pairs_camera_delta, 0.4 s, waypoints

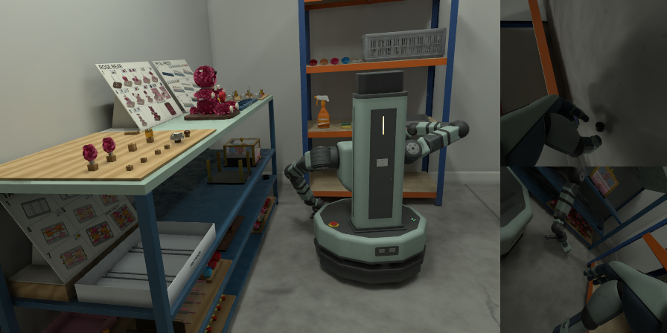R 784 4 2134, 7 96 28, -86 -9 50, 81, tips 12 -11 103, 18 89 104, 4 89 105, -11 90 102. L 407 312 2372, -44 56 70, -73 24 -64, 17, tips 13 -19 105, 13 -60 106, 6 -37 62, -8 -34 56. Base. Camera 1026, -7 -96 -28

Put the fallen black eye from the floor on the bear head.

R: position x=+0 y=+0 z=+0 grip=-1 thumb thumb_x=+0 thumb_y=+1 thumb_z=+1 index index_x=+0 index_y=-1 index_z=+0 middle middle_x=+0 middle_y=+0 middle_z=+0 ring ring_x=+0 ring_y=+0 ring_z=+0 | L: position x=-3 y=+7 z=+5 rotation rx=+0.0 ry=+0.5 rz=+0.2 thumb thumb_x=+0 thumb_y=+0 thumb_z=+0 index index_x=+0 index_y=+0 index_z=+0 middle middle_x=+0 middle_y=+0 middle_z=+0 ring ring_x=+0 ring_y=+0 ring_z=+0 | base forward=+0 left=+0 turn_left=+0.0
